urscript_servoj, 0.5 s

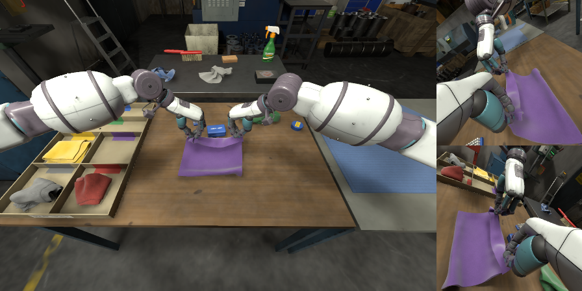R joints 90 50 -73 114 71 -57 6, 667 -83 923, 0 0 -100, 56 83 0, 0, tips 23 57 149, 31 67 153, 5 68 153. L joints 97 51 -80 106 94 -56 -29, 669 103 921, 0 1 -100, -20 98 1, 0, tips 22 -52 151, 30 -71 154, 6 -66 153. Torso joints 457. Base. Head 0 50. Camera 204 0 1410, 64 0 -77, 0 -100 0
servoj([1.5731, 0.8757, -1.2733, 1.9812, 1.2394, -0.9931, 0.1005]) # right
rq_move(255) # right
set_thumb([0.023, 0.057, 0.149]) # right
set_index([0.031, 0.067, 0.153]) # right
set_middle([0.005, 0.068, 0.153]) # right
servoj([1.6875, 0.8822, -1.3921, 1.8505, 1.6488, -0.9779, -0.5148]) # left
rq_move(255) # left
set_thumb([0.022, -0.052, 0.151]) # left
set_index([0.030, -0.071, 0.154]) # left
set_middle([0.006, -0.066, 0.153]) # left
set_torso([0.457])
set_base([0.000, 0.000, 0.0000])
set_head([0.0009, 0.8794])

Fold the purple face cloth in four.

servoj([1.5820, 0.8320, -1.2682, 1.8821, 1.2736, -0.9885, 0.0312]) # right
rq_move(254) # right
set_thumb([0.025, 0.073, 0.142]) # right
set_index([0.030, 0.053, 0.147]) # right
set_middle([0.006, 0.063, 0.150]) # right
servoj([1.7002, 0.8350, -1.3955, 1.7446, 1.6872, -0.9894, -0.5834]) # left
set_thumb([0.025, -0.073, 0.142]) # left
set_index([0.029, -0.054, 0.147]) # left
set_middle([0.007, -0.063, 0.151]) # left
set_base([0.000, 0.000, -0.0001])
set_head([-0.0012, 0.8781])
